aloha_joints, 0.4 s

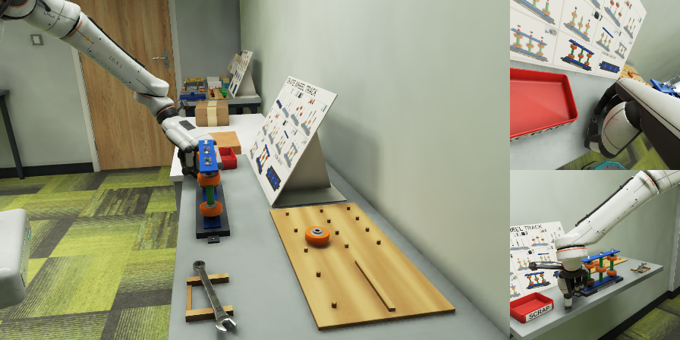R joints -30 30 100 -67 72 97, 627 156 799, 1 -5 -100, 50 -86 5, 10, tips 24 44 154, 25 89 157, 9 62 103, -14 58 89, -30 54 81. Torso joints 406. Base. Camera 313 -785 1192, 43 83 -35, 88 -47 -2
[-0.519, 0.516, 1.743, -1.173, 1.259, 1.693, 0.07, 0.024, 0.044, 0.154, 0.025, 0.089, 0.157, 0.009, 0.062, 0.103, -0.014, 0.058, 0.089, -0.030, 0.054, 0.081, 0.406, 0.000, 0.000, 0.000]

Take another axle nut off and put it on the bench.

[-0.519, 0.453, 1.718, -1.166, 1.333, 1.596, 0.07, 0.025, 0.044, 0.154, 0.025, 0.089, 0.157, 0.008, 0.062, 0.105, -0.014, 0.058, 0.092, -0.030, 0.055, 0.085, 0.406, 0.000, 0.000, 0.000]
